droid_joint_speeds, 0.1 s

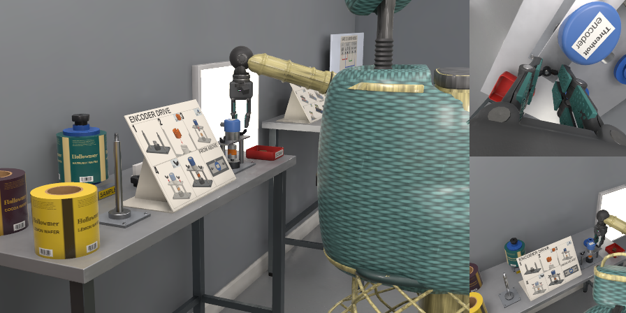R joints 143 89 54 106 95 106 -81, 560 -646 163, 1 1 -100, 99 14 1, 29. Torso joints 575. Camera 16 1580 519, 24 -95 -21, -97 -25 0

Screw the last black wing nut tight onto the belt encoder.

[0.01, -0.01, -0.02, -0.06, 0.04, 0.00, -1.97, 0.74, 0.000]
